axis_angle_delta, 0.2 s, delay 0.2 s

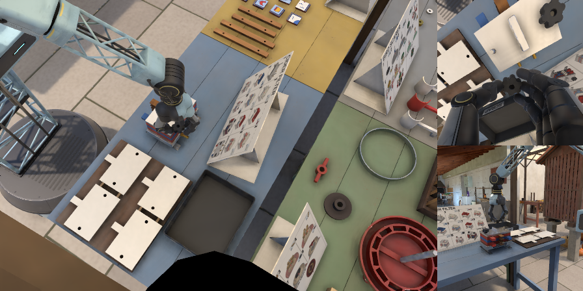R 763 174 171, -1 0 -100, 61 79 0, 32, tips 0 -26 175, 30 20 177, 0 30 179, -30 20 177. Base. Camera 1105 -264 1222, -16 38 -91, 89 45 3

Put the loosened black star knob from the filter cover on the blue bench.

position: 2.2 -0.2 -2.0; rotation: 0.00 -0.01 -1.00 47.9; gripper: 1.7; thumb: 0.0 0.7 -0.2; index: 0.0 0.0 0.0; middle: 0.0 -1.2 -0.3; ring: 0.0 0.0 0.0
base: 0.0 0.0 0.0
